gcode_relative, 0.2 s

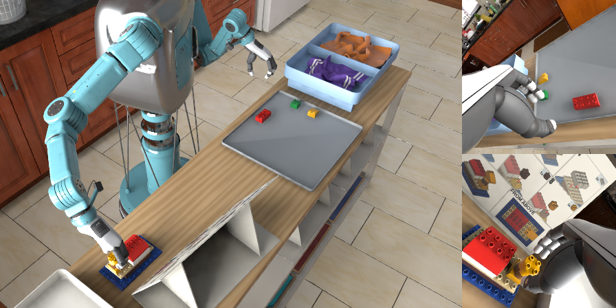R 145 -760 877, 1 -2 -100, 90 -44 2, 45, tips 15 16 124, 21 76 125, 4 76 125. L 404 65 950, 0 0 -100, -100 0 0, 44, tips 15 -19 124, 21 -76 125, 4 -79 125. Base. Camera 554 -1336 1915, -12 70 -71, 98 20 3

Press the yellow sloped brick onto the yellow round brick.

T1 G91 G1 X10.4 Y22.4 Z20.5 A-0.1 B-0.1 C3.0 S44.9
T2 G91 G1 X1.0 Y0.1 Z-0.8 A0.0 B0.0 C0.0 S28.2
T2 M100 (thumb) 1.0 -18.0 -3.3
T2 M100 (index) 0.0 11.4 -2.5
T2 M100 (middle) 0.0 5.6 -1.5
